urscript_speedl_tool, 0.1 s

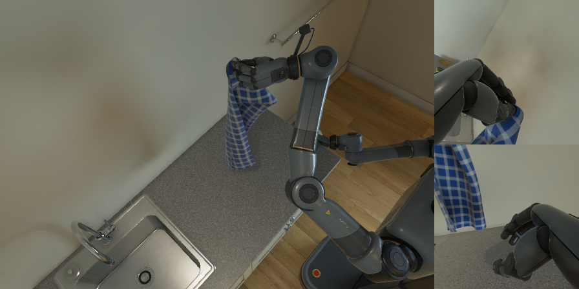R 232 1184 644, -77 53 -35, -54 -26 80, 36, tips 17 20 124, 26 73 125, 6 73 125, -15 73 121. L -7 613 612, -78 26 57, 62 14 78, 0, tips 15 -39 123, 24 -52 125, 6 -50 125, -13 -47 121. Camera 2276, -9 86 50, 99 11 0

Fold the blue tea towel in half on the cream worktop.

speedl(in_tool([0.041, 0.006, 0.055, -0.44, 0.42, 0.39]), a=5) # right
rq_move(160) # right
set_thumb([0.000, 0.000, 0.000]) # right
set_index([0.000, 0.000, 0.000]) # right
set_middle([0.000, 0.000, 0.000]) # right
set_ring([0.000, 0.000, 0.000]) # right
speedl(in_tool([0.002, 0.040, 0.025, 0.08, 0.19, 0.00]), a=5) # left
rq_move(254) # left
set_thumb([0.000, 0.000, 0.000]) # left
set_index([0.000, 0.000, 0.000]) # left
set_middle([0.000, 0.000, 0.000]) # left
set_ring([0.000, 0.000, 0.000]) # left
